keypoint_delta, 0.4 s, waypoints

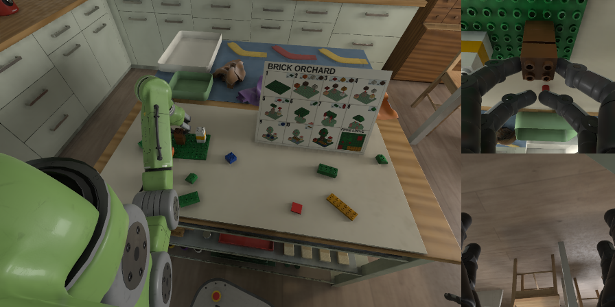R 593 688 -35, 20 98 -6, 28 0 96, 126, tips 18 -74 147, 18 74 147, -18 74 147, -18 -74 147. L -198 570 571, 3 92 39, -100 0 8, 28, tips 18 22 147, 18 -22 147, -18 -9 142, -18 9 143. Base. Head 24 52. Camera 1512, 0 79 61, 100 0 0

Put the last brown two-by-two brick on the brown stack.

R500500500i500500500m500500500r500500500 L500501500494500500508500499t500503500i500496500m500495501r500505501 B500500500 E501500
